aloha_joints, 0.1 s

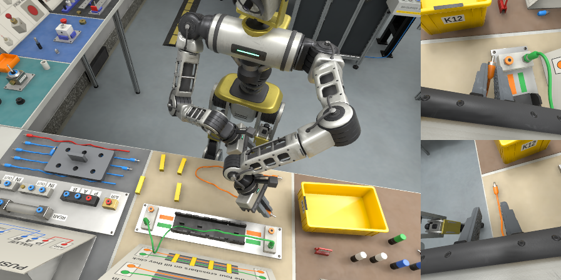R joints 29 2 -46 109 56 -89 146, 313 129 110, -14 69 -71, 98 20 -1, 34. L joints 99 18 -127 88 81 -91 -27, 478 222 76, 8 64 -77, 99 -13 0, 12. Torso joints 469. Base. Camera 826 156 877, -54 -21 -81, -39 92 2
[1.720, 0.311, -2.221, 1.532, 1.408, -1.588, -0.477, 0.11, 0.503, 0.041, -0.809, 1.898, 0.982, -1.554, 2.552, 0.31, 0.469, 0.000, 0.000, 0.000]

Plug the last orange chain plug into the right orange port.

[1.719, 0.296, -2.211, 1.438, 1.386, -1.567, -0.600, 0.00, 0.532, -0.061, -0.862, 1.795, 0.919, -1.515, 2.568, 0.31, 0.469, 0.000, 0.000, 0.000]
